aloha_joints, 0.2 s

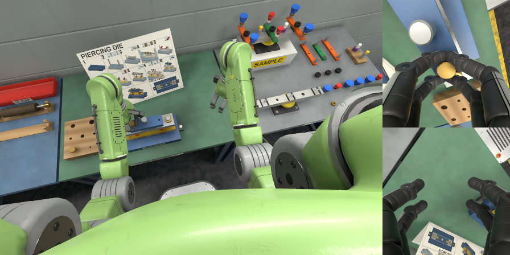R joints 5 -27 71 67 123 144 -18, 446 -233 189, 0 0 -100, -72 70 -1, 60, tips 18 -38 146, 18 38 147, -18 38 147, -18 -38 147. L joints -6 -9 35 90 115 154 93, 448 161 152, 0 0 -100, -89 46 0, 0, tips 19 5 145, 18 -6 146, -18 -5 145, -18 5 146. Torso joints 845. Base. Head -13 67. Camera 90 -15 847, 38 -9 -92, -23 -97 0
[-0.097, -0.163, 0.602, 1.567, 2.002, 2.689, 1.620, 0.00, 0.019, 0.005, 0.145, 0.018, -0.006, 0.146, -0.018, -0.005, 0.145, -0.018, 0.005, 0.146, 0.094, -0.469, 1.234, 1.176, 2.144, 2.512, -0.318, 0.48, 0.018, -0.038, 0.146, 0.018, 0.038, 0.147, -0.018, 0.038, 0.147, -0.018, -0.038, 0.147, 0.845, 0.000, 0.000, 0.000, -0.234, 1.171]

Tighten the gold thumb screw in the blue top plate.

[-0.096, -0.213, 0.695, 1.506, 2.044, 2.638, 1.191, 0.00, 0.019, -0.014, 0.134, 0.018, 0.027, 0.125, -0.018, 0.024, 0.126, -0.018, -0.026, 0.125, 0.093, -0.472, 1.235, 1.179, 2.144, 2.513, -0.317, 0.48, 0.018, -0.038, 0.146, 0.018, 0.038, 0.147, -0.018, 0.039, 0.147, -0.018, -0.039, 0.147, 0.845, 0.000, 0.000, 0.000, -0.234, 1.170]
